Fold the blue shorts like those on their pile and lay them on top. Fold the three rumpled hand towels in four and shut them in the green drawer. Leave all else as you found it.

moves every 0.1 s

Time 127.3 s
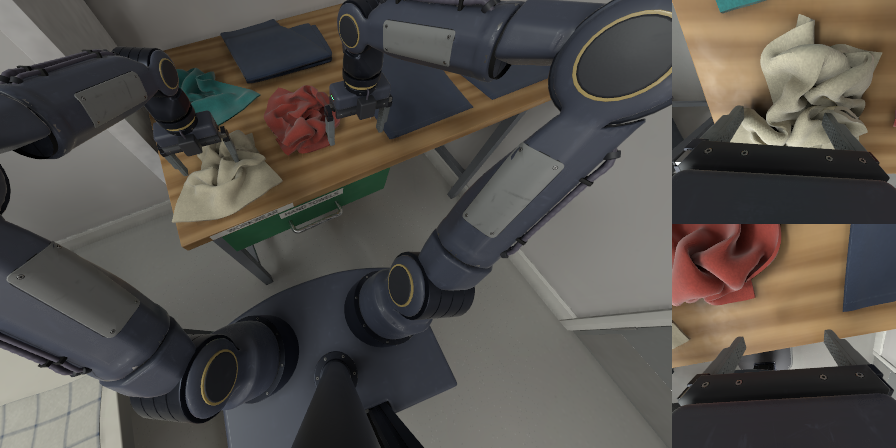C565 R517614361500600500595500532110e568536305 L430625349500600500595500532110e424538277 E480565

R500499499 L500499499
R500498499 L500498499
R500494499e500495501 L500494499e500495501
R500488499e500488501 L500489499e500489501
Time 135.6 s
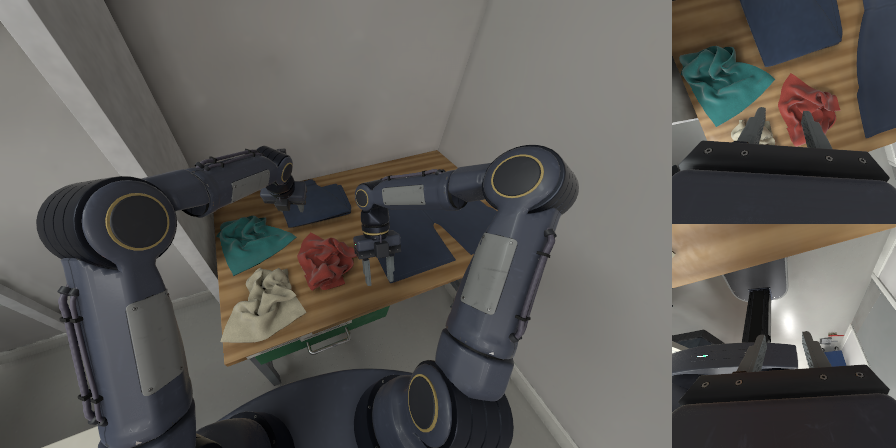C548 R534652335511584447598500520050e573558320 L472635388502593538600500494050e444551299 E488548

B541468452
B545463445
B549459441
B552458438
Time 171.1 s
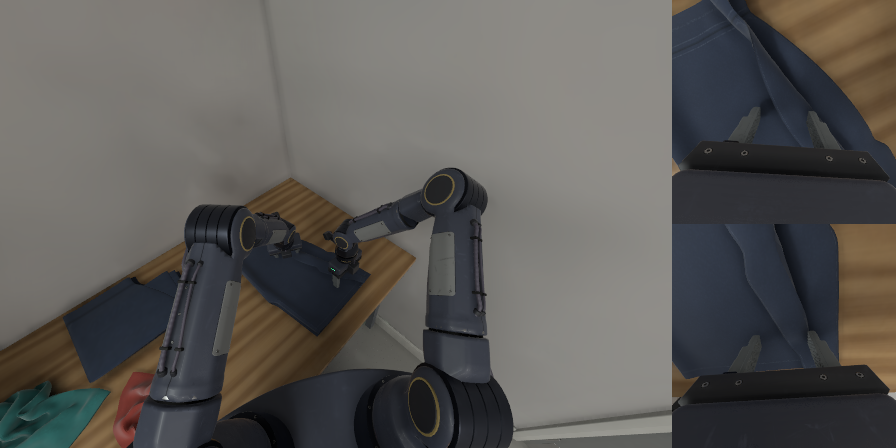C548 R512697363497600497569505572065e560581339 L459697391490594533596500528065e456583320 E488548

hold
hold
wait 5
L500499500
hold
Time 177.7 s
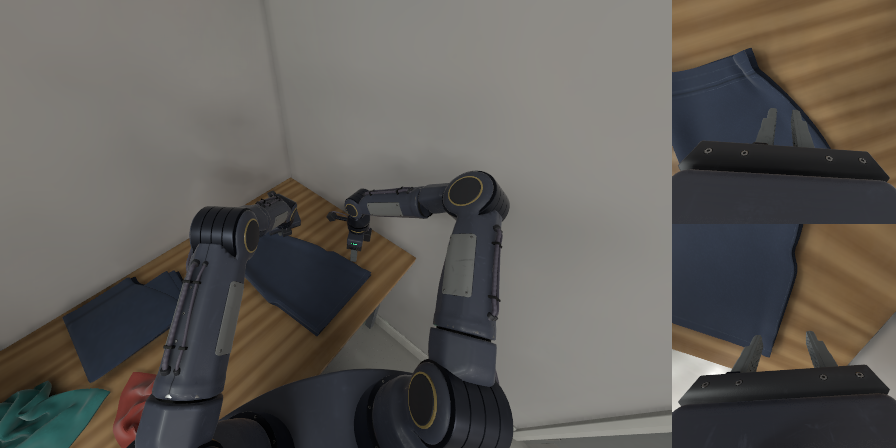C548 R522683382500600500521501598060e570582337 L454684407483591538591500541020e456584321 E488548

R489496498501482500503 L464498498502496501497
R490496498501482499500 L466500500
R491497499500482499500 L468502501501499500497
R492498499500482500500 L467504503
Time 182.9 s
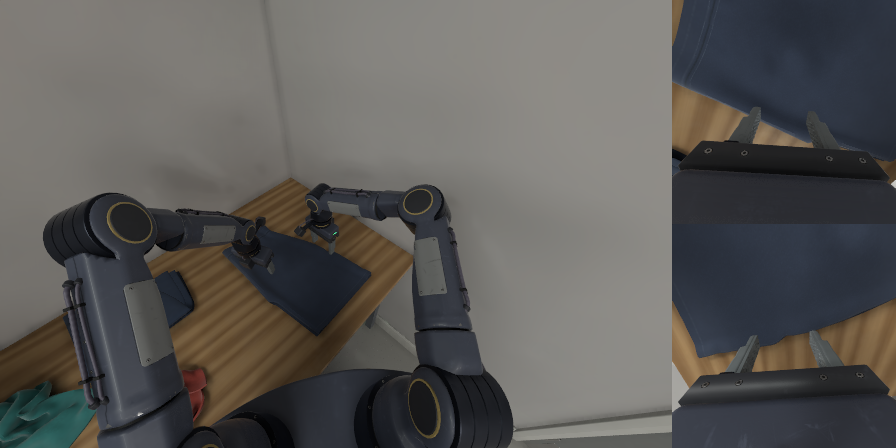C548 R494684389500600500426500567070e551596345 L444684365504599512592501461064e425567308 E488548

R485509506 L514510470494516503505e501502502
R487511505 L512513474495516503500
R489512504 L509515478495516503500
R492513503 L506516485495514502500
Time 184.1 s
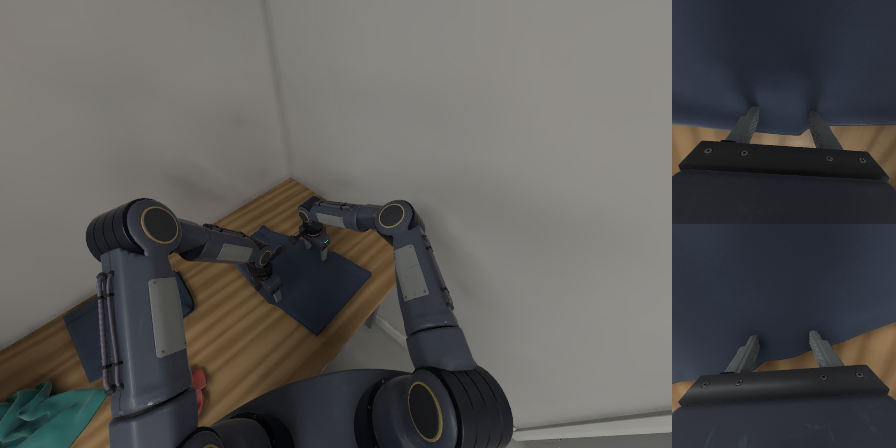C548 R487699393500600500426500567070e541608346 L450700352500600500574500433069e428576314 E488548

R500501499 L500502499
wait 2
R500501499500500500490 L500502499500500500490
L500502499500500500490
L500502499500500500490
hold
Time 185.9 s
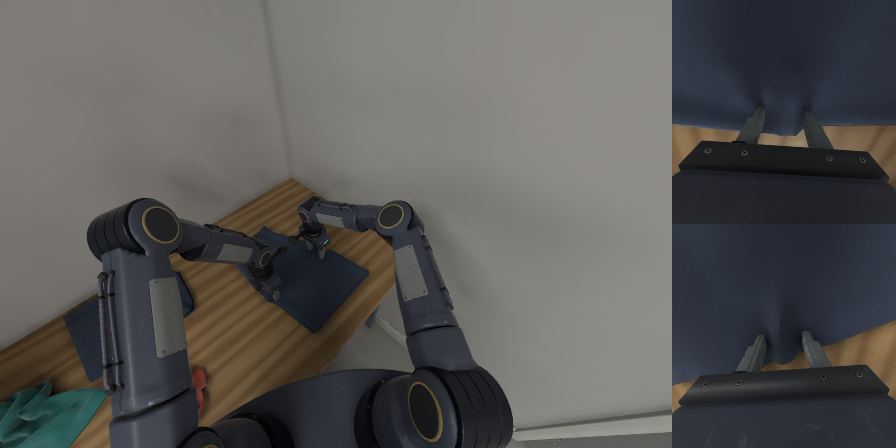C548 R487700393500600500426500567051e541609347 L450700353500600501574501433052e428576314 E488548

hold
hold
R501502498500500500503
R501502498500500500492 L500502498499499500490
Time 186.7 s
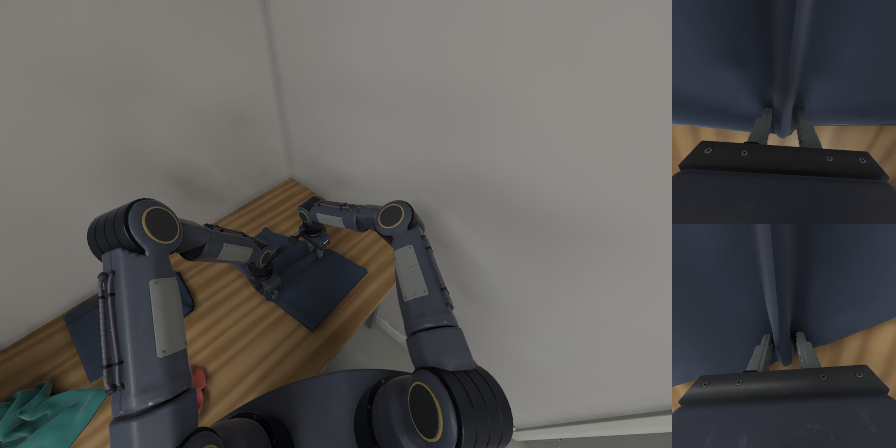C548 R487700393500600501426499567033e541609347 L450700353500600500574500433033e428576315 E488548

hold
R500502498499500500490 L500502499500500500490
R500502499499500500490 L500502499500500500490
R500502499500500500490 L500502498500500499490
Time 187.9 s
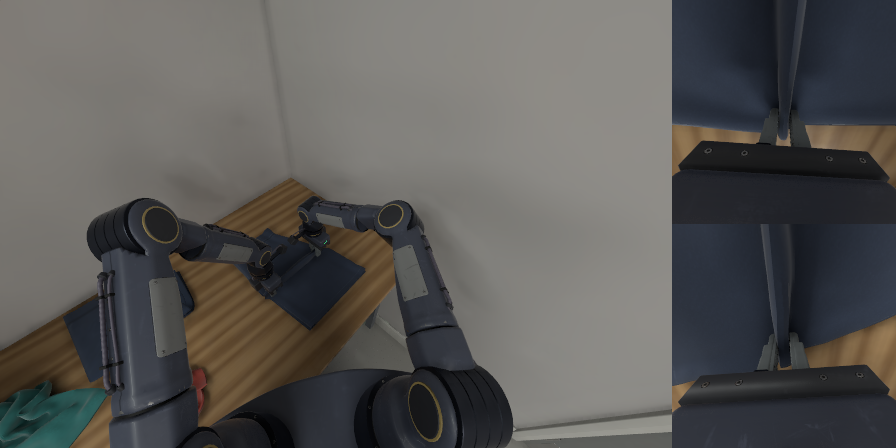C548 R487699393500600501426499567015e541608347 L450700353500600501574501433015e428576314 E488548

hold
R501502498500500500494 L500503498499500500491
hold
R501503498500500499494
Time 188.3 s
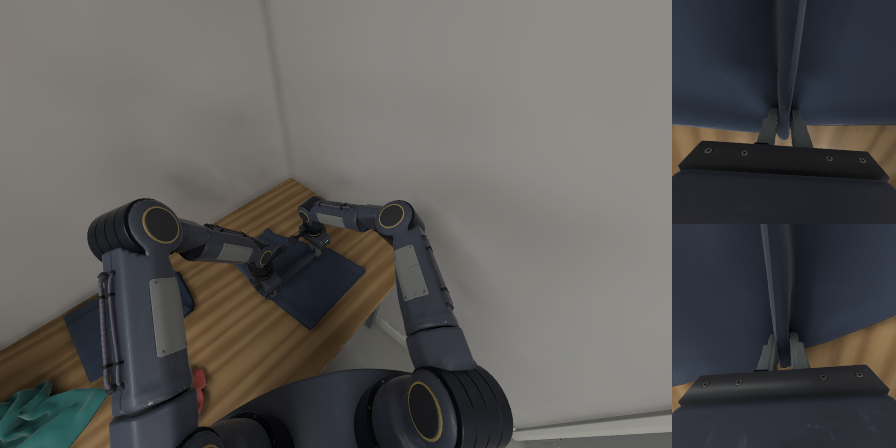C548 R487699393499600500426499567015e541608346 L450700353500600501574500433018e428576315 E488548

R500502499
hold
hold
hold
R500502498500500500494 L500503498500499500495
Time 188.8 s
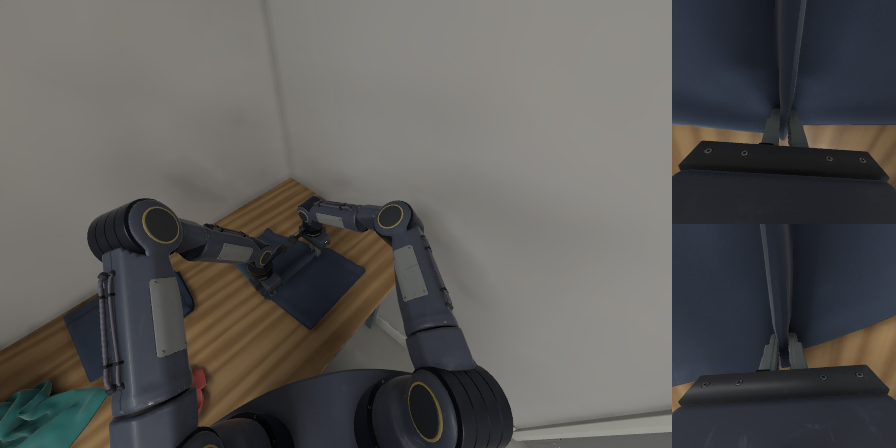C548 R487700393500600500426500567012e541609347 L450700353500600501574501433010e428576315 E488548

R500502498500500500494 L500503498500499500495
R501502498500500500495
R500502498500500500495
R500503499500500500495
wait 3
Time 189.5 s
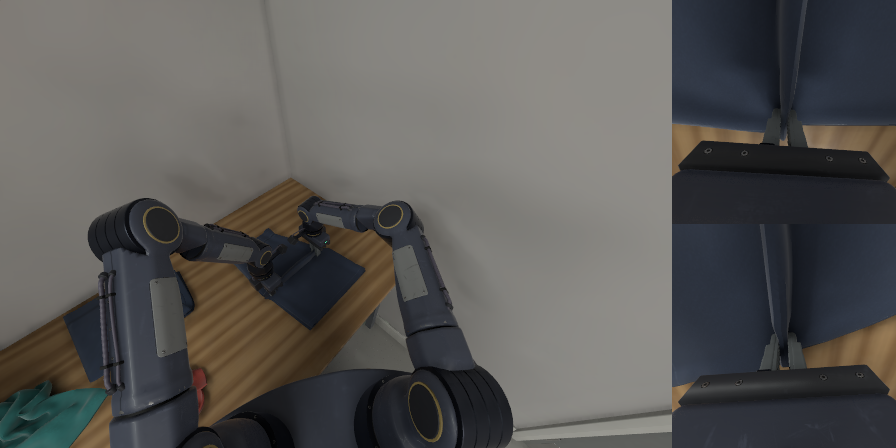C548 R487700393500600500426500567010e541609347 L450700353500600501574501433009e428576315 E488548

R501498498 L500499498
R501493498 L500493498
R500486499 L501486498
R500479499 L501480498
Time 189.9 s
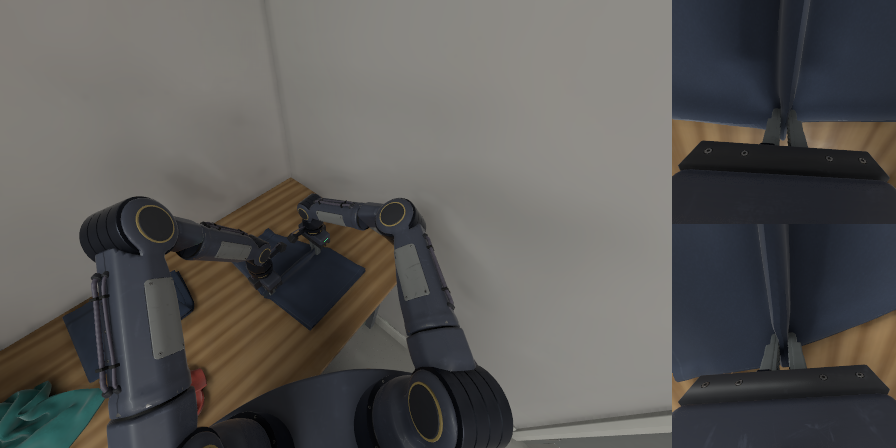C548 R487697393500600500426500567010e542607346 L450697352500600501574500433009e428574313 E488548

R500476499 L500478498
R500477499e503491499 L500478498
R500475499e503491499 L500475499
R500470499 L500470499
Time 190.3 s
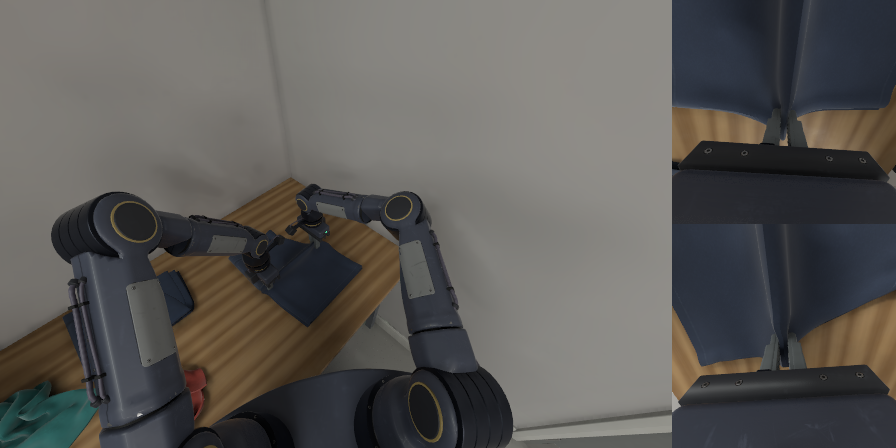C548 R487686393500600500426500567010e543601345 L450686352500600501574501433009e427567308 E488548

R500465498 L500466499
R500464498 L500465498
R501464498 L499464498
R501464498 L499464498
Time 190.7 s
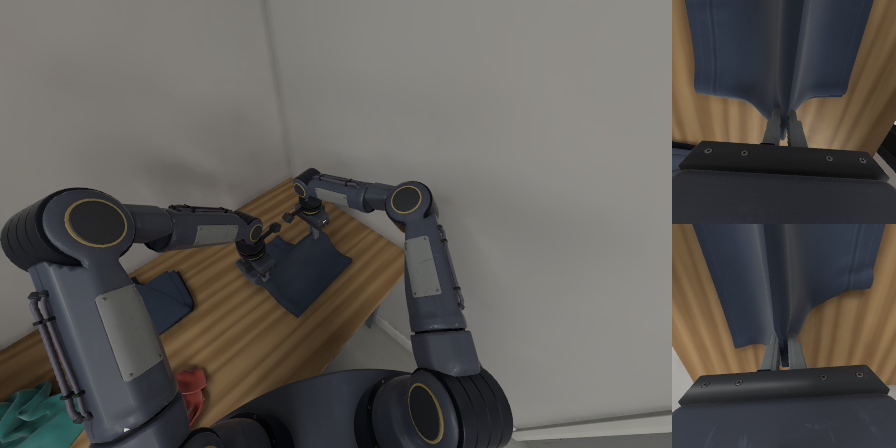C548 R487673392500600500426500567010e545593344 L450673352500600501574501433009e425559301 E488548

R500464497 L500464498
R500463497 L500463498
R500464498e500488496 L500463497
R500464498 L499463497
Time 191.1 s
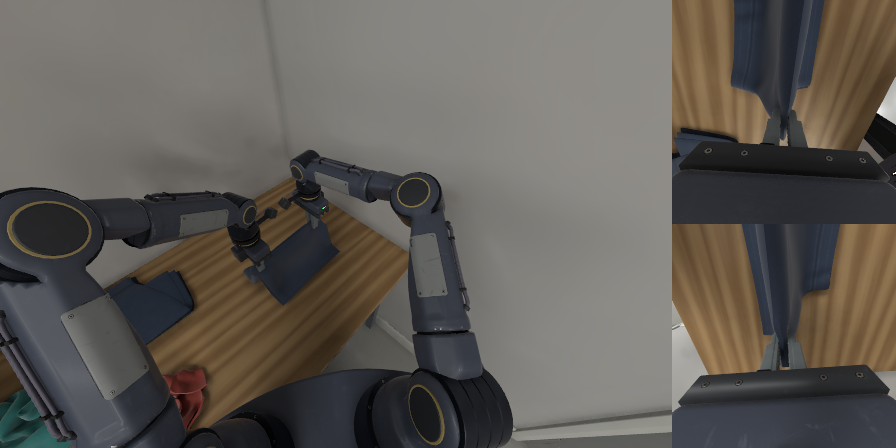C548 R487658392500600500426500567010e545585341 L450658351500600501574501433009e424553293 E488548

R500464497 L499464497
R499464496 L499464496
R498465495 L498465495
R497464494 L497465494
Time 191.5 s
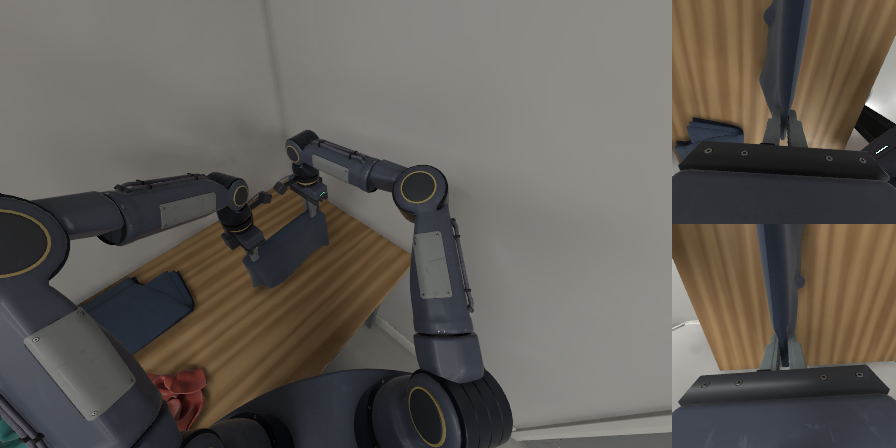C548 R486643391500600500426500567010e545579339 L449644350500600501574501433009e423547285 E488548

R496464492 L496465493
R496465491 L496465491
R495466491 L495465490
R495466491 L495466490
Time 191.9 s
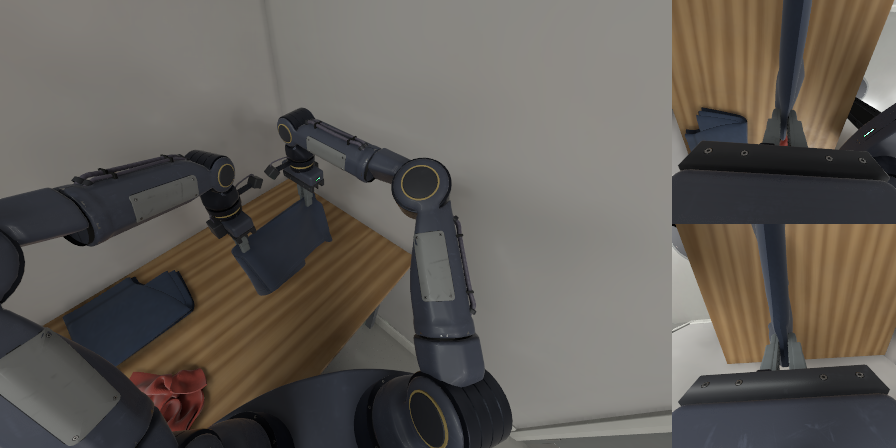C548 R484629388500600500426500567010e543573335 L447629347500600501574501433009e422543277 E488548

R496473491 L496473491
R498481494e496498498 L497481494
R499490497 L499489496
R500496498
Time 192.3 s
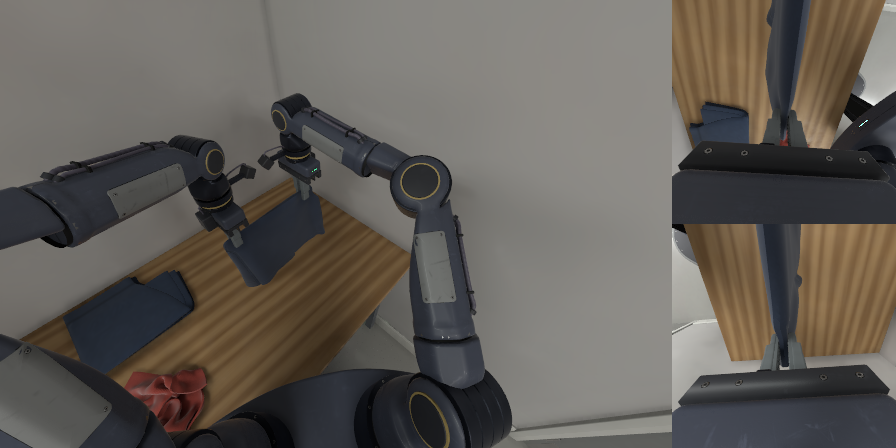C548 R482620385500600500426500567010e541571334 L446620345500600501574500433009e422541272 E488548

hold
hold
hold
hold
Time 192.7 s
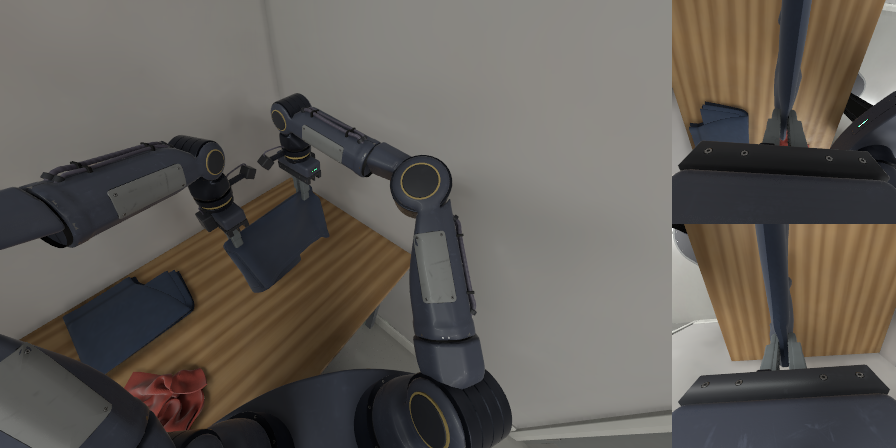C548 R482620385500600500426500567010e541571334 L446621345500600500574500433009e422541272 E488548

hold
R502500499
hold
R501499499
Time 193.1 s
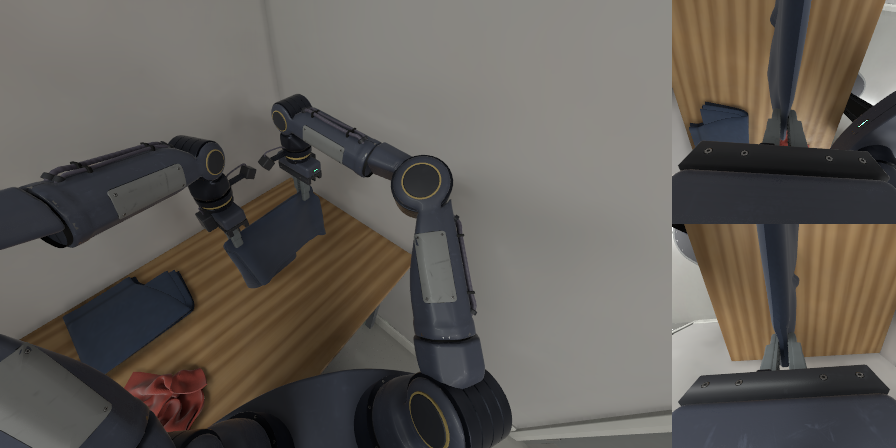C548 R483621385500600500426500567010e541571334 L446621345500600501574500433009e422541272 E488548

hold
hold
hold
hold
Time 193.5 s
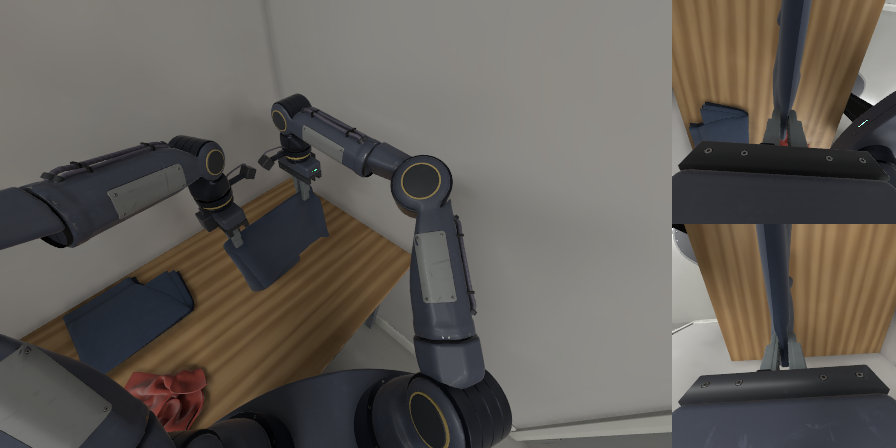C548 R483620385500600500426500567010e541571334 L446621345500600501574500433009e422541272 E488548

hold
hold
hold
hold
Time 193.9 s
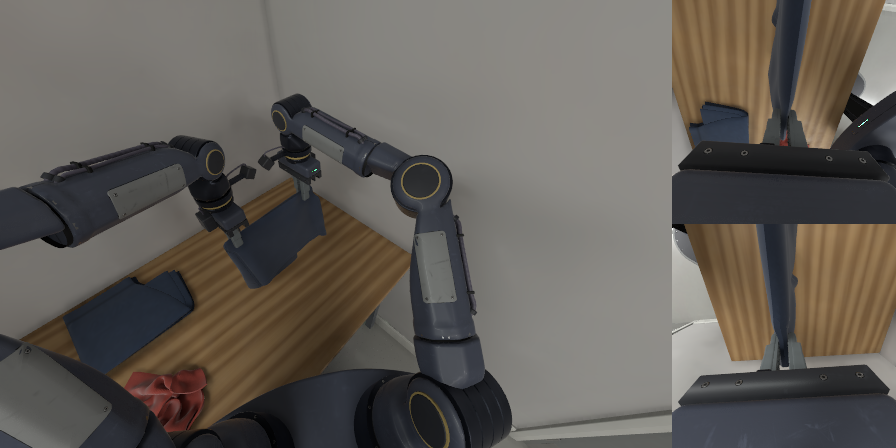C548 R483621385500600500426500567010e541571334 L446621345500600501574500433009e422541272 E488548

hold
hold
hold
hold
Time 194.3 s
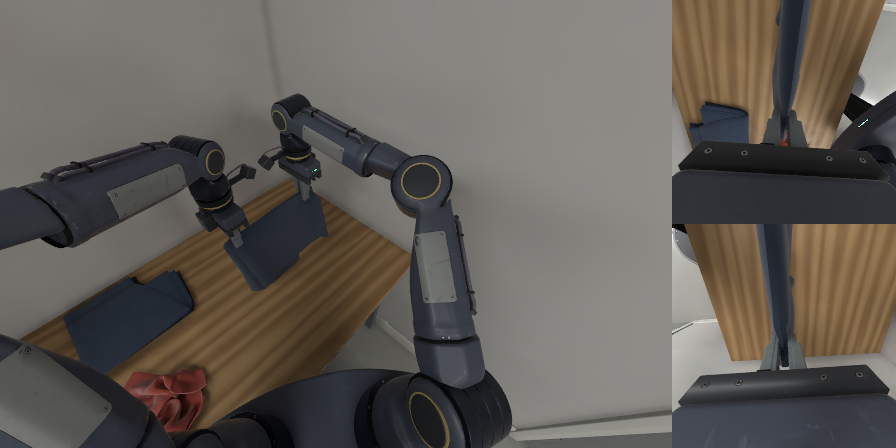C548 R483620385500600500426500567010e541571334 L446621345500600501574500433009e422541272 E488548

hold
hold
hold
hold
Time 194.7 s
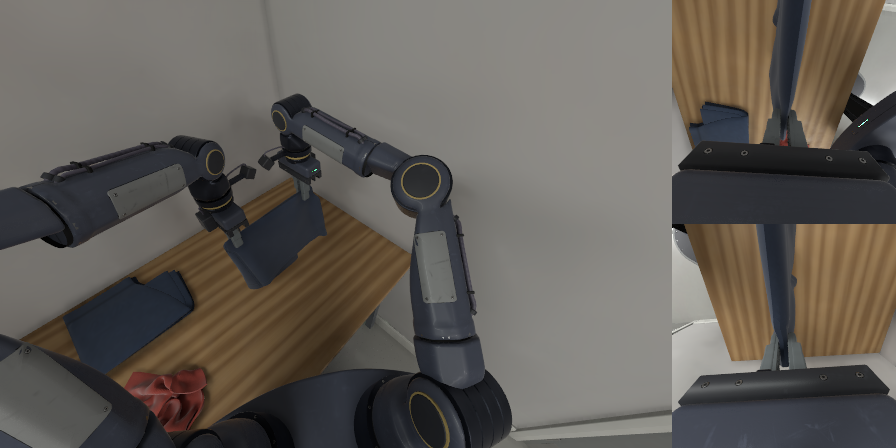C548 R483620385500600500426500567010e541571334 L446621345500600501574500433009e422541272 E488548

hold
hold
hold
hold
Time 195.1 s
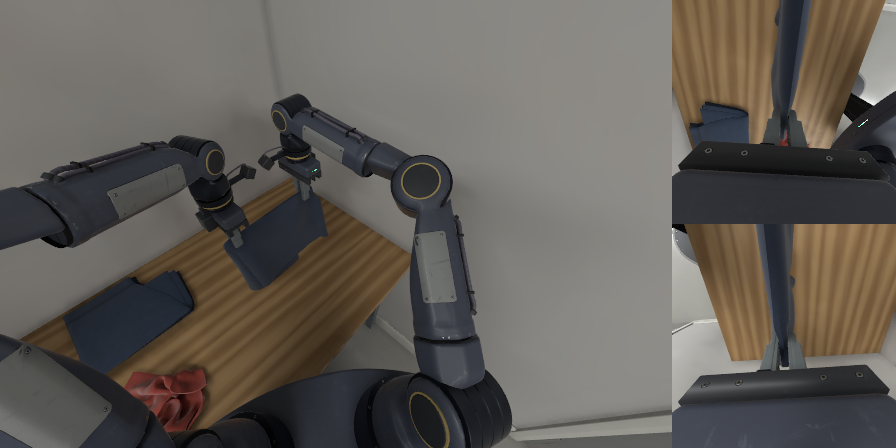C548 R483620385500600500426500567010e541571334 L446621345500600501574500433009e422541272 E488548

hold
hold
hold
hold
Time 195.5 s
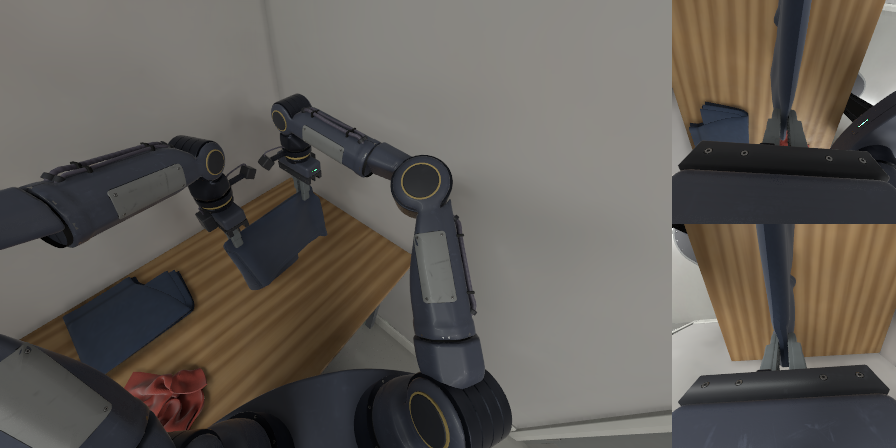C548 R483620385500600500426500567010e541571334 L446621345500600501574500433009e422541272 E488548

hold
hold
hold
hold
hold
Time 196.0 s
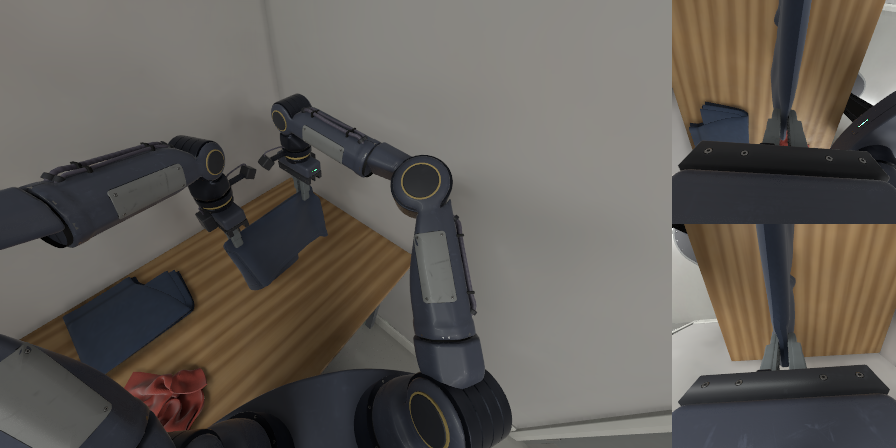C548 R483620385500600500426500567010e541571334 L446621345500600501574500433009e422541272 E488548

hold
hold
hold
B500501502
B499504510
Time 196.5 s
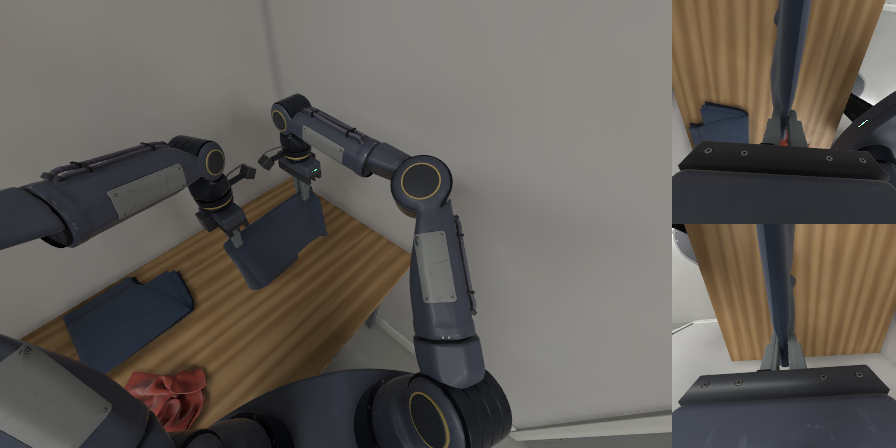C548 R483621385500600500426500567010e541571334 L446621345500600501574500433009e422541272 E488548

B498510523
B496517537
B494523550
B492528561
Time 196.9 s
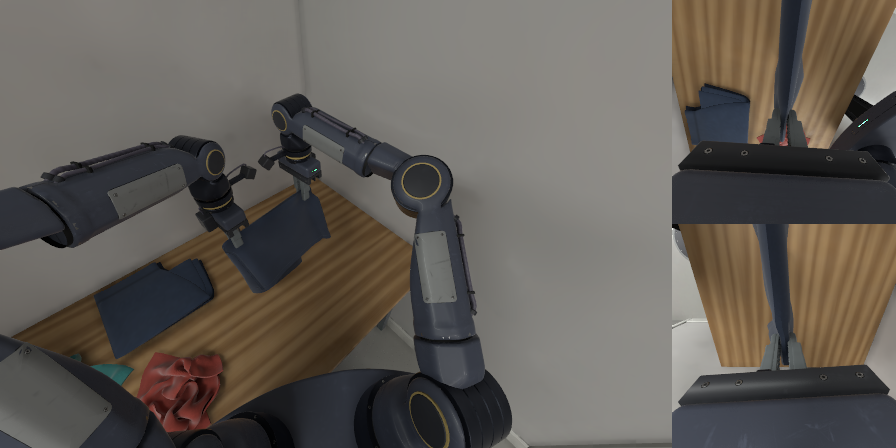C548 R482621385500600500426500567010e541571333 L445621345500600500574501433008e421541272 E488548

B492531567
B491533573
B490534577
L500499499500500500500 B490535577
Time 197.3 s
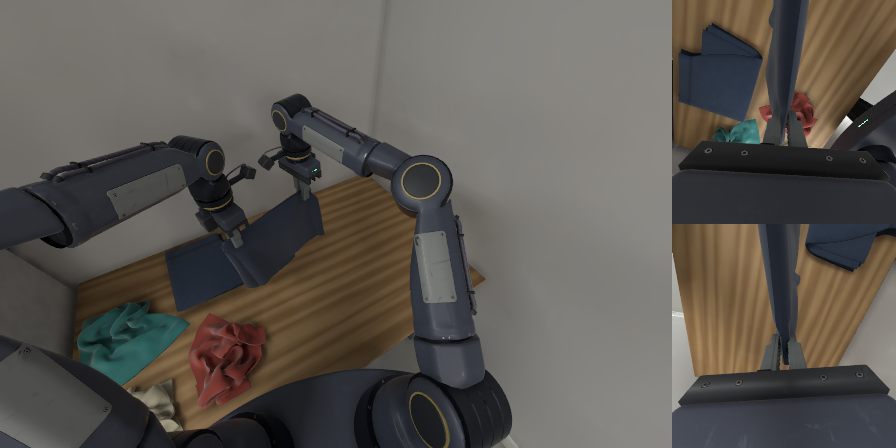C548 R483621385500600500426500567010e537571334 L446621345500600500574500433008e420541269 E488548

B490534575
B491532571
B492528563
B494524552
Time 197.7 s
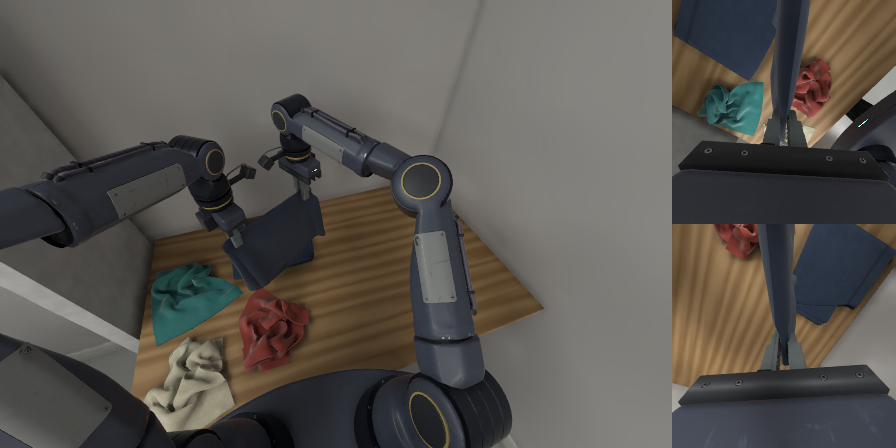C548 R483620385500600500426500567010e542571334 L446621345500600501574500433008e423541272 E488548

R503499500 B495518540
B497512528
B499506513
hold
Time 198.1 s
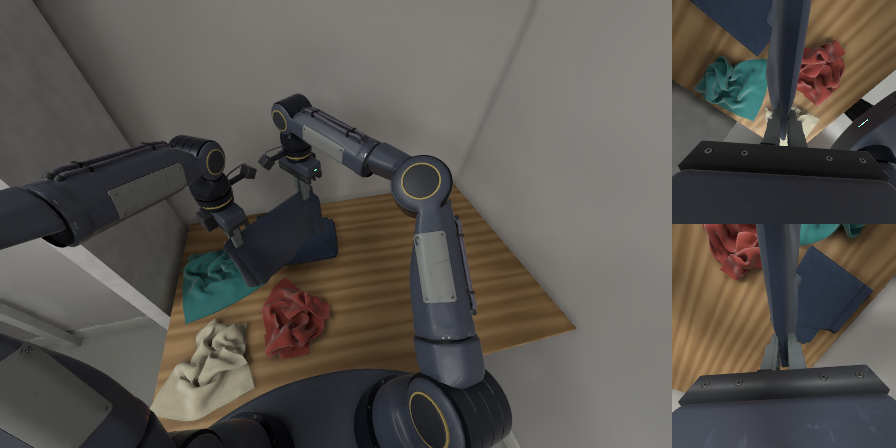C548 R483620386500600500426500567010e542571334 L446621345500600501574500433008e423541273 E488548

hold
hold
hold
hold
